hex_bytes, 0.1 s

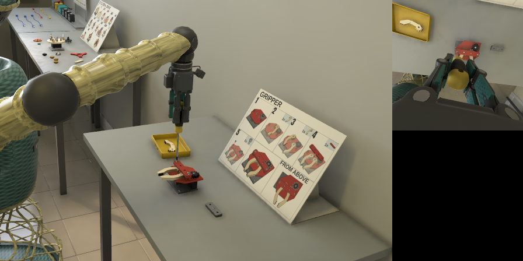R -17 532 1294, 0 100 0, 32 0 -95, 31. Base. Camera 769, 3 41 91, 100 -7 0

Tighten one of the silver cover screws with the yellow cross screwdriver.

80080080080A7FFA82FFF800800800
